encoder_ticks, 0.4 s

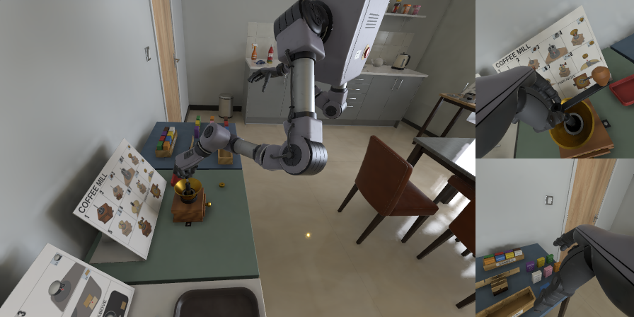R joints -11 8 138 23 -67 23, 441 -205 409, 29 49 -82, 96 -12 27, 96, tips 15 -12 123, 26 105 124, 5 106 125, -16 106 122, -40 102 103. L joints -37 28 115 -16 -57 82, 284 444 213, 11 -5 -99, -62 -79 -3, 14, tips 15 -33 124, 22 -62 126, 5 -61 125, -12 -42 57, -28 -40 51. Torso joints 686. Base. Camera -267 833 759, 50 -65 -57, -76 -65 6
1919,2134,3615,2309,1287,2309,96,15,-12,123,26,105,124,5,106,125,-16,106,122,-40,102,103,1622,2362,3360,1866,1397,2980,14,15,-33,124,22,-62,126,5,-61,125,-12,-42,57,-28,-40,51,686,0,0,2048

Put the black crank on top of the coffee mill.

1919,2134,3615,2309,1287,2309,96,15,-12,123,26,105,124,5,106,125,-16,106,122,-40,102,103,1635,2323,3337,1819,1402,2953,0,20,-68,105,20,-41,117,5,-41,115,-12,-43,56,-27,-40,51,686,0,0,2048
